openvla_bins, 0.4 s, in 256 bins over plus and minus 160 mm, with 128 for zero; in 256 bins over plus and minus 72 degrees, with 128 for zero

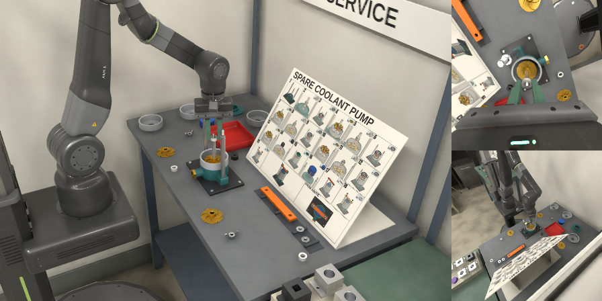R -37 -46 1381, 0 83 55, -99 6 -10, 20. Base. Camera 873, 0 -83 -55

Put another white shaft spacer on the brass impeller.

128 156 146 128 128 128 0 128 128 128
